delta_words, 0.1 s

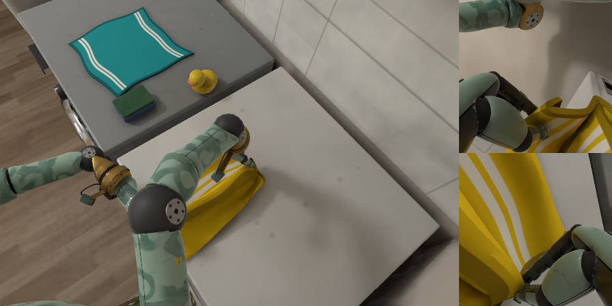R 76 659 300, 60 78 -18, -49 54 69, 2, tips 11 21 105, 16 34 102, 5 38 53. L -107 653 150, 67 67 -32, -43 70 57, 0, tips 8 -34 103, 14 -46 104, 6 -38 53. Camera 710, 5 90 44, 100 -6 0

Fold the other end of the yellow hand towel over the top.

R left 5 down 9 away 9 ccw 1 tipright 1 close 2t507543479i506473478m500500500 L left 5 down 9 away 8 tipnear 2 tipright 1t510468481i507530480m500500500
